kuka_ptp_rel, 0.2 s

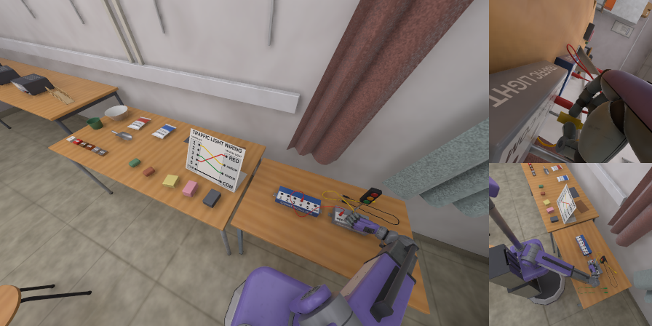R joints 40 63 157 70 -96 162, 600 -180 76, 84 42 -33, -44 90 1, 0, tips 18 36 104, 19 58 104, 7 33 76, -8 29 69, -17 31 61. Torso joints 709. Base. Head 23 49. Camera 28 200 927, 61 26 -75, 39 -92 0

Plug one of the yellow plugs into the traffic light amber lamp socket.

PTP_REL {A1 -0.03, A2 -0.08, A3 0.2, A4 0.01, A5 0.05, A6 -0.07}
